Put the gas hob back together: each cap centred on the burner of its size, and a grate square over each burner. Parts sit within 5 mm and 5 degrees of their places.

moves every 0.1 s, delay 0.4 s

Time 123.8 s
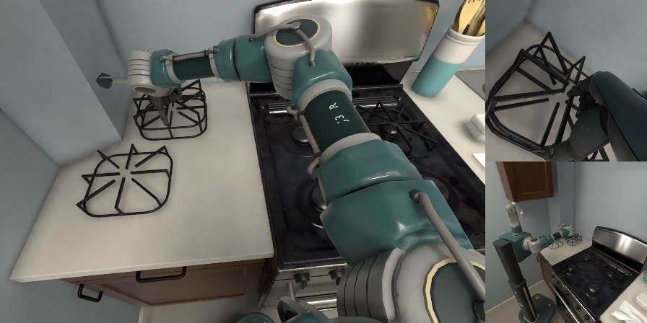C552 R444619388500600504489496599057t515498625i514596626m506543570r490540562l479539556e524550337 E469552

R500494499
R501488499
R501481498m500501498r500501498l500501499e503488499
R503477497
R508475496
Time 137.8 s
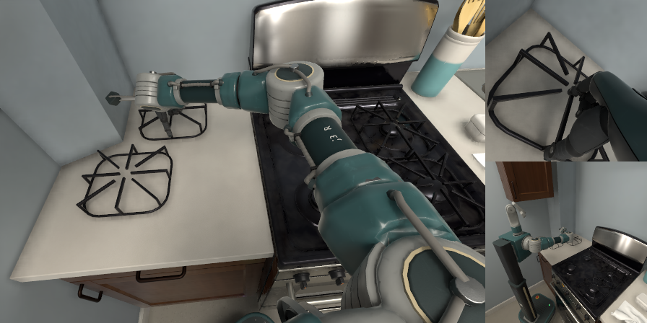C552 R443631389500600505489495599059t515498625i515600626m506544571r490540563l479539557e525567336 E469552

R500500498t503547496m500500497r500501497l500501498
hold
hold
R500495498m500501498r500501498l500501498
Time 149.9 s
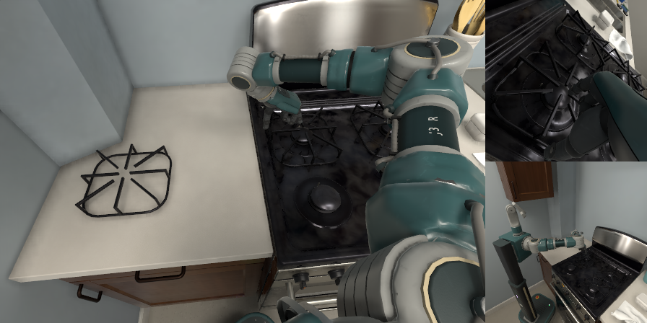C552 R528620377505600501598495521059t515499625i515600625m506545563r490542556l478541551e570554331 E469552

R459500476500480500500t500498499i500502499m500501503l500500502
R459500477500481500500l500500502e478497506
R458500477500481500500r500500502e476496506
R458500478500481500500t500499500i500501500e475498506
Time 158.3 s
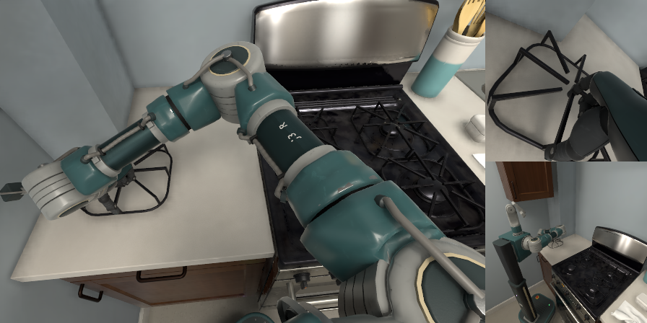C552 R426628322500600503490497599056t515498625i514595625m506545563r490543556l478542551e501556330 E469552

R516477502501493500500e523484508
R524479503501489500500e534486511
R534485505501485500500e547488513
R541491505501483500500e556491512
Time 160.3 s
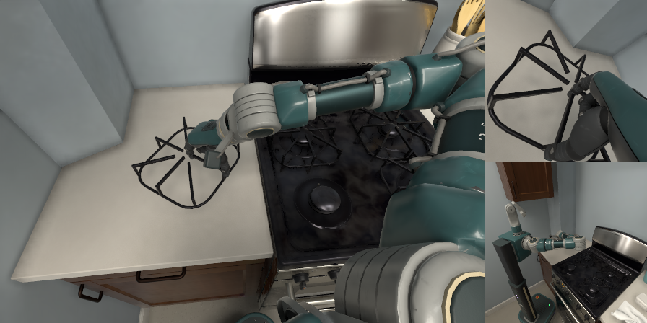C552 R484612333497600502411497545056t515498625i514595625m506545563r490543556l478542551e588549321 E469552

R544499496500480500500e524518465
R547498495500481500500e520518465
R548498494500485500500e518519464
R549497493500490500500e517519461
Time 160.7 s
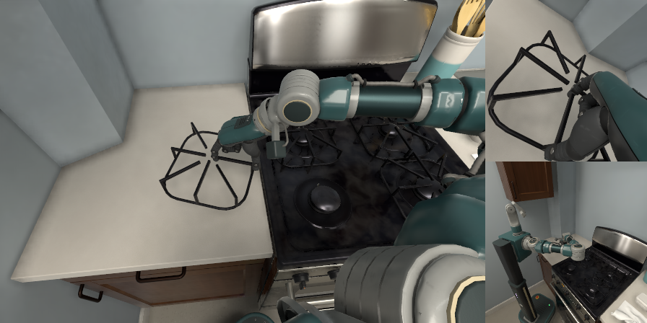C552 R500611334496600501402496519056t515498625i514595625m506545563r490543556l478542551e603554307 E469552

R550499492500494500500
R551499491
R551499490t502549494
R551499490
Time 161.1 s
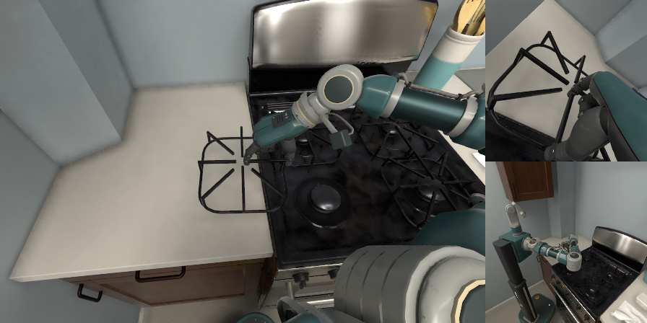C552 R519610333496600501400496494057t515498625i514595625m506545563r490543556l478542551e612561292 E469552

R551499490499500499500e504514465
R550501491e502513469
R545506492e500511475
R538511494
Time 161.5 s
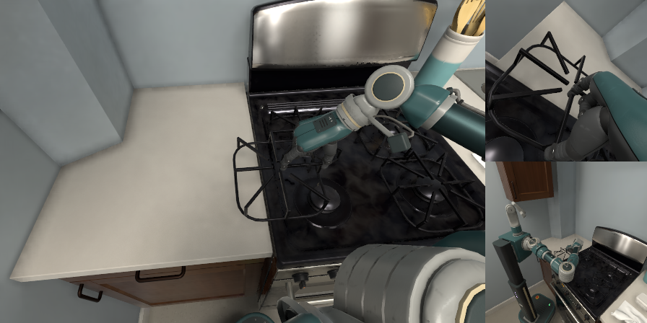C552 R540611330495600501401495489057t515498625i514595625m506545563r490543556l478542551e618569274 E469552

R528515496
R518518498
R509519499
R504519499
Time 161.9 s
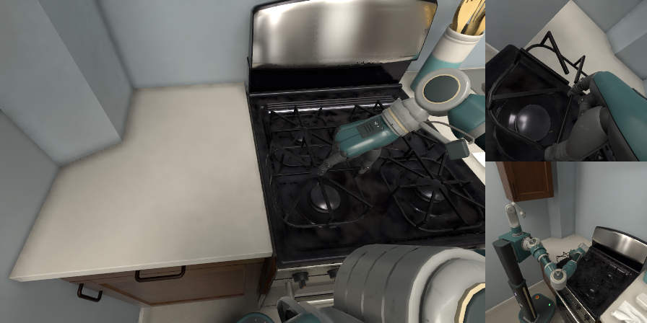C552 R560612328495600501401495489057t514498625i514595625m506545563r490543556l478542551e619574261 E469552

R501516499
R500512499
hold
R499501499
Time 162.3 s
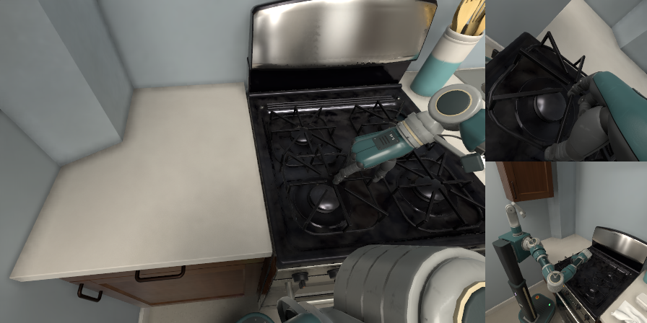C552 R569619327496600500401496489057t514498625i514595625m506545563r490543556l478542551e619575256 E469552

R499499499
hold
hold
hold
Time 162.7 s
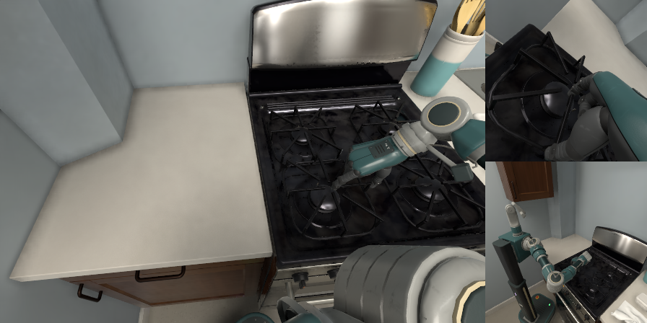C552 R570625327497600500401497489057t514498625i514595625m506545563r490543556l478542551e619575256 E469552

hold
R499498500499500502500
hold
R499499500500500501500
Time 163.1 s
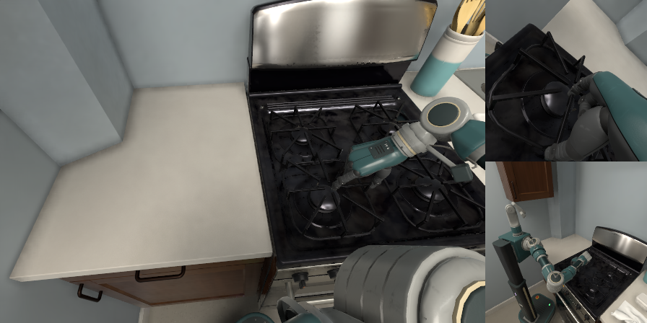C552 R570625327497600500401497489057t514498625i514595625m506545563r490543556l478542551e619575256 E469552

R498499499
hold
R499500499
R499505499
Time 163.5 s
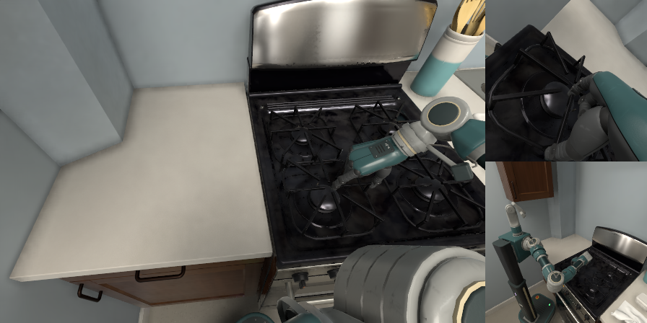C552 R570625327496600499401496489057t514498625i514595625m506545563r490543556l478542551e619575256 E469552

R498509498e499504500
R498510498e499504500
R499508499e499504501
R500505499
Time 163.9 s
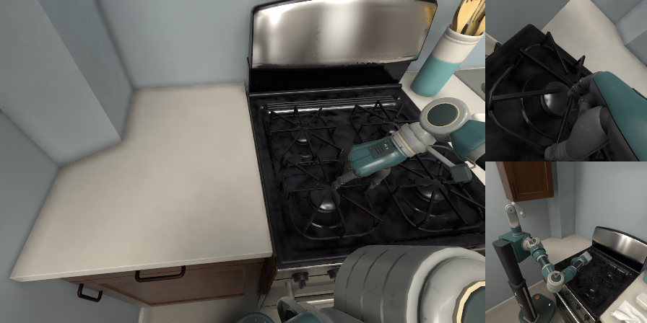C552 R570626327496600500401496489057t514498625i514595625m506545563r490543556l478542551e619575256 E469552

R499504499500500500500t501525500i502474500
R499502500t499500500i500500501
R499500500t500499500i500501500
Ri500502500
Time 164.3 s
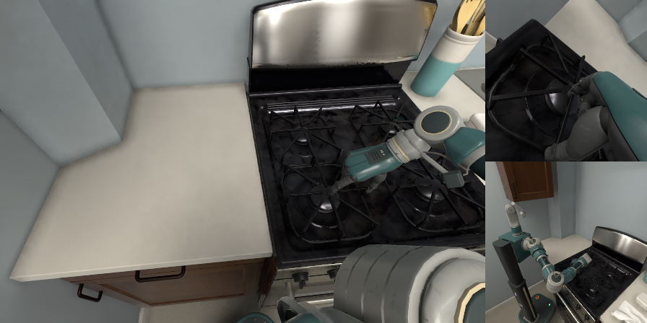C552 R569630327496600500401496489057t514498625i514595625m506545563r490543556l478542551e619576256 E469552

Rt501500501i500501500
Rt501499501i500502500
hold
hold
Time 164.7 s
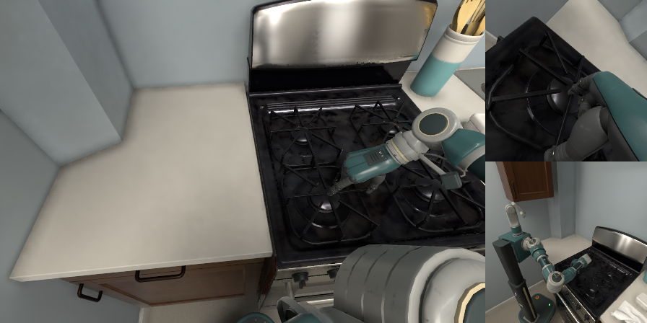C552 R570631327496600500401496489061t514495624i515597625m506545563r490543556l478542551e619576256 E469552

Rt500499500i500503500m500499504r500499502l500499501
R499499499t500498499m500500506r500498506l501498505
Rt501498499m500500506r500499504l500499504
Rm500500506r500497504l500499503
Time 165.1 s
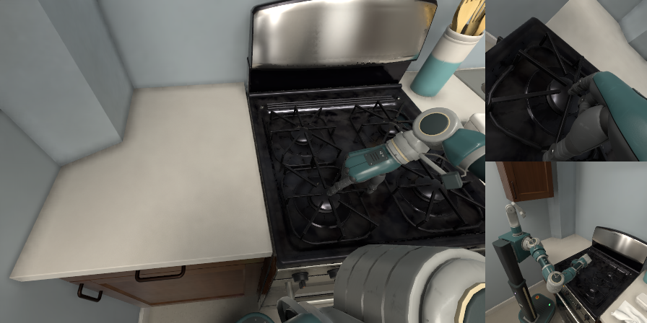C552 R570631327496600500401496489064t514493624i515599625m506545563r490543556l478542551e619576256 E469552

Rt500501500i500499500m500499505r500498504l501498503
Rt500502501m500499504l501498503
hold
R499496500r500500502l500500502
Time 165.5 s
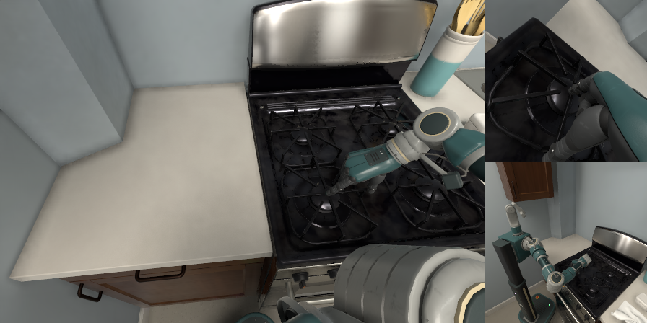C552 R570631327496600500401496489068t515490623i514602625m506544569r490542560l478540555e619576256 E469552

R498489500
R498478499t500499500i501501500r500501501
R499466498r500501501l501501501
R499456496t500498499i501502499e500499499
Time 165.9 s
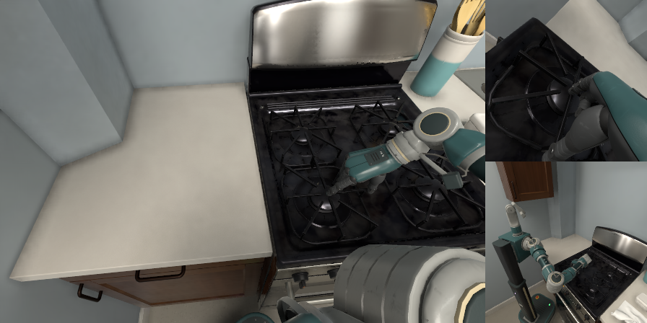C552 R570631327496600500401496489065t515492624i515601625m506543574r490539564l479538558e619576256 E469552

R497449493
R496447490t500497499i500503499
R495448489
R495455490t500499500i500501500e501497504
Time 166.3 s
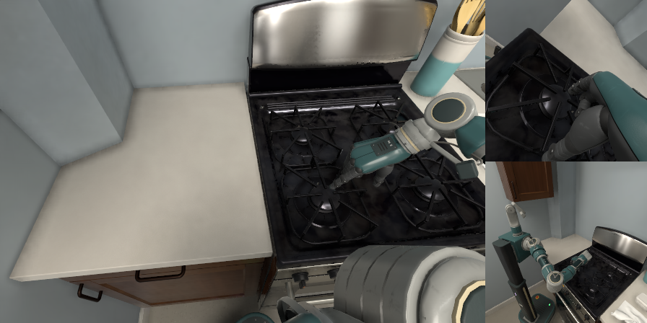C552 R570620326496600500401496489066t515491624i515602625m506543574r490540566l479539559e619574256 E469552

R495467493t500499500i500501500e500499507
R496481496
hold
hold
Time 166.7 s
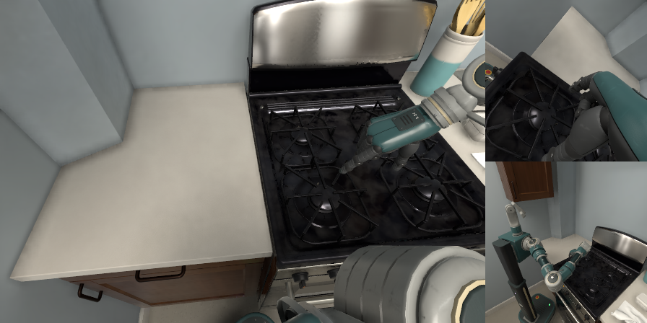C552 R569599322496600500401496489071t515488623i515605624m506543574r490540566l479539560e620573255 E469552

hold
hold
R498499500
hold
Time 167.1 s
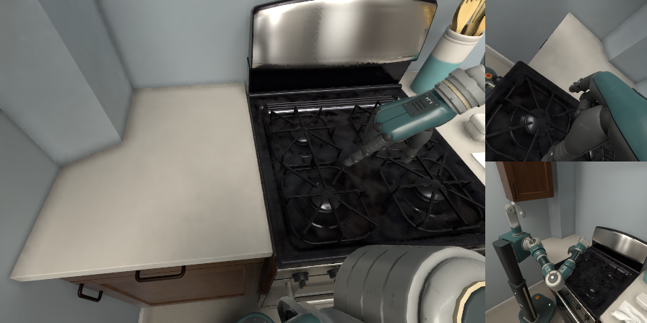C552 R568592321496600500401496489072t515488623i515606624m506543574r490540566l479539560e620573257 E469552

hold
R499500499
hold
hold
hold
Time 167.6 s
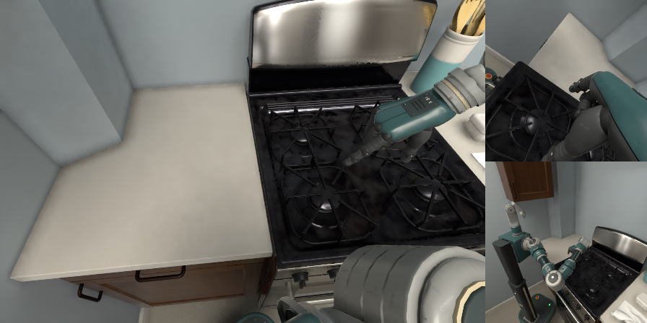C552 R567592321496600500401496489072t515488623i515606624m506543574r490540566l479539560e620573257 E469552

hold
hold
hold
hold
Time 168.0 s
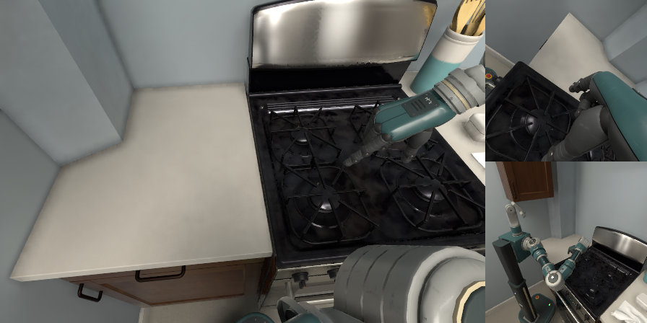C552 R568592321496600500401496489072t515488623i515606624m506543574r490540566l479539560e620573257 E469552

hold
hold
hold
hold
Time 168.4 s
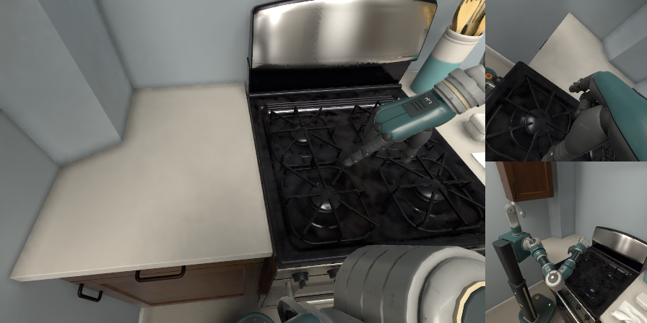C552 R568592321496600500401496489072t515488623i515606624m506543574r490540566l479539560e620573257 E469552

done
